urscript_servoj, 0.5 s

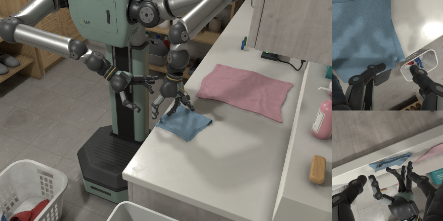R joints 86 0 -97 101 -26 -9 18, 363 340 966, -6 84 -54, -96 11 27, 82, tips 0 -51 145, 23 103 129, 0 49 146, -23 103 129. L joints 10 118 -20 128 -57 16 -89, 374 445 943, 13 -9 -99, 80 -58 16, 47, tips 0 53 145, 23 -104 128, 0 -11 147, -23 -101 130. Torso joints 678. Camera 1322 825 1759, -73 -30 -62, -40 92 3
servoj([1.4961, -0.0054, -1.6864, 1.7627, -0.4570, -0.1629, 0.3103]) # right
rq_move(90) # right
set_thumb([0.000, -0.051, 0.145]) # right
set_index([0.023, 0.103, 0.129]) # right
set_middle([0.000, 0.049, 0.146]) # right
set_ring([-0.023, 0.103, 0.129]) # right
servoj([0.1828, 2.0511, -0.3457, 2.2409, -0.9974, 0.2805, -1.5501]) # left
rq_move(160) # left
set_thumb([0.000, 0.053, 0.145]) # left
set_index([0.023, -0.104, 0.128]) # left
set_middle([0.000, -0.011, 0.147]) # left
set_ring([-0.023, -0.101, 0.130]) # left
set_torso([0.678])

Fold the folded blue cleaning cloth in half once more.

rq_move(89) # right
set_ring([-0.023, 0.102, 0.129]) # right
rq_move(186) # left
set_thumb([0.000, 0.028, 0.145]) # left
set_index([0.023, -0.103, 0.128]) # left
set_middle([0.000, -0.023, 0.148]) # left
set_ring([-0.023, -0.106, 0.126]) # left
